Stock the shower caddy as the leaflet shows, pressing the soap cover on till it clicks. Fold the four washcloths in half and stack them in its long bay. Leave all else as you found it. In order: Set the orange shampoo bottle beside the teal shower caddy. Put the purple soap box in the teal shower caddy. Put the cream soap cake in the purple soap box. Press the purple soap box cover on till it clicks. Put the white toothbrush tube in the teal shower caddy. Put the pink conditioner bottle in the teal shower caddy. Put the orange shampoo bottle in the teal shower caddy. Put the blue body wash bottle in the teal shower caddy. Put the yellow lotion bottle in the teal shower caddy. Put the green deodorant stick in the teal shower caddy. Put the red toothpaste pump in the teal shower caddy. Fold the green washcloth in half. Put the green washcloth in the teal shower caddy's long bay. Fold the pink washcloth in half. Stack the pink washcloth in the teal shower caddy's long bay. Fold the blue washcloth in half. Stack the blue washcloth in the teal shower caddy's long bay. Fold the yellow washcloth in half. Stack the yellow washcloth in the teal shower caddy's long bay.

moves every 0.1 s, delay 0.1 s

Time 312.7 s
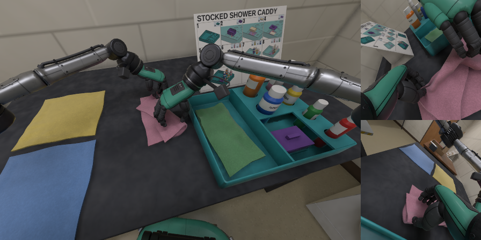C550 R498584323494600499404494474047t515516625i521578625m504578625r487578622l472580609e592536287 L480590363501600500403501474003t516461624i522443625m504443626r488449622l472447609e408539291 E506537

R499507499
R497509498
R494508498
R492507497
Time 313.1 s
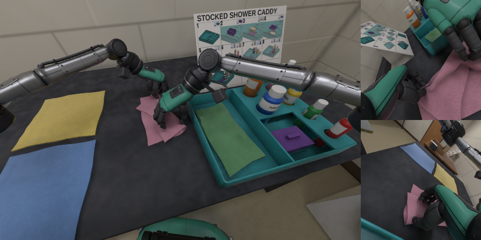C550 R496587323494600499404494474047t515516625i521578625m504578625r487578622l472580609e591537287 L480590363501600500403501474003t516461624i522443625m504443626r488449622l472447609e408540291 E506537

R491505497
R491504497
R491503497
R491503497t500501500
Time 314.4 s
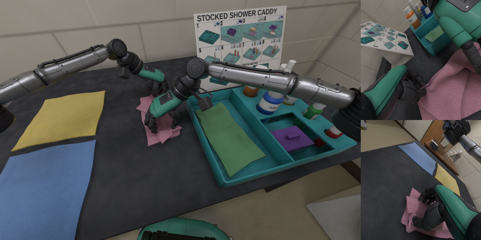C550 R489590320494600499404494474046t515516624i521578625m504578625r487578622l472580609e586539289 L480590363501600500403501474003t516461624i522443625m504443626r488449622l472447609e408540291 E506537

R489500497t500501501
R489500497
R490500497
R492500498
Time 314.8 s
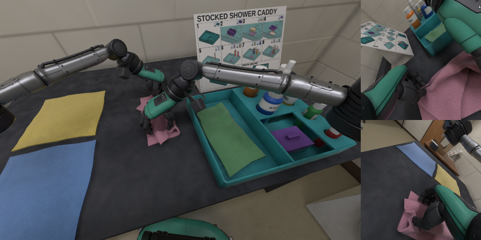C550 R484590319494600499404494474047t515516625i521578625m504578625r487578622l472580609e583538290 L480590363501600500403501474003t516461624i522443625m504443626r488449622l472447609e408540291 E506537

R493500498
R494500498
R496500499t499501500
hold
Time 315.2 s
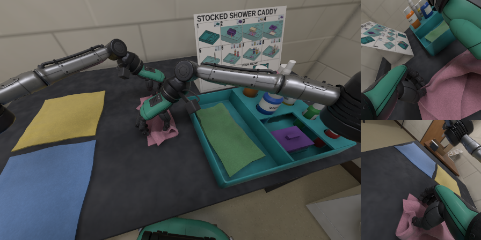C550 R482590319494600499404494474047t515516625i521578625m504578625r487578622l472580609e582538291 L480590363501600500403501474003t516461624i522443625m504443626r488449622l472447609e408540291 E506537

hold
Rt500502499
R500499500
R500490500
R501481501
R504475502t500499500
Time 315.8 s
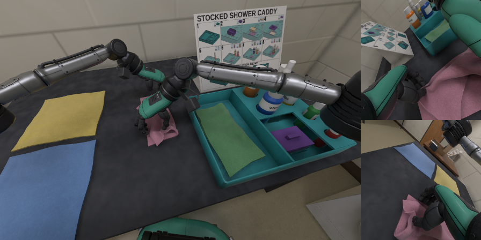C550 R482586319494600499404494474045t515517624i521578625m504578625r487578622l472580609e582536291 L480590363501600500403501474003t516461624i522443625m504443626r488449622l472447609e408540291 E506537

R509476504
R515484506e510491497
R520493507
R521498507
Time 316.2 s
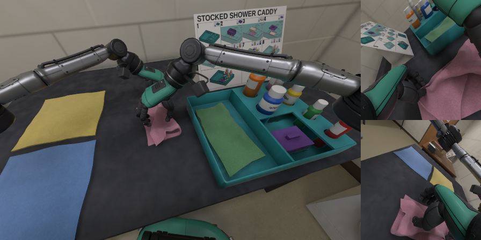C550 R488579321494600499404494474046t515516624i521578625m504578625r487578622l472580609e586533290 L480590363501600500403501474003t516461624i522443625m504443626r488449622l472447609e408540291 E506537

R519500507
R516501506
R513501505
R507500502
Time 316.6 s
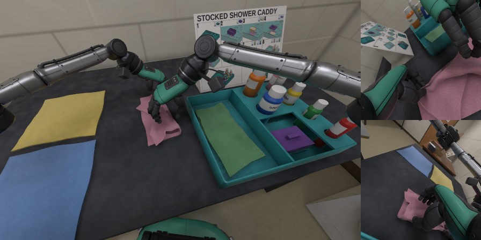C550 R495580324494600499404494474046t515516624i521578625m504578625r487578622l472580609e590534288 L480590363501600500403501474003t516461624i522443625m504443626r488449622l472447609e408540291 E506537

hold
hold
hold
R504504502
R507509503
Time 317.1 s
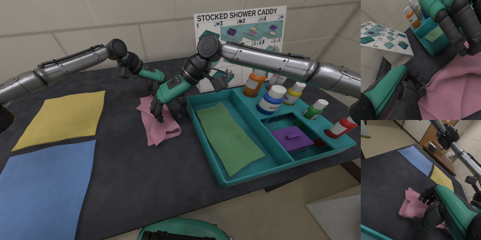C550 R496580324494600499404494474046t515516624i521578625m504578625r487578622l472580609e591535288 L480590363501600500403501474003t516461624i522443625m504443626r488449622l472447609e408540291 E506537

R507514503
R505516502
R503515502e501504499
R502513501e501502500
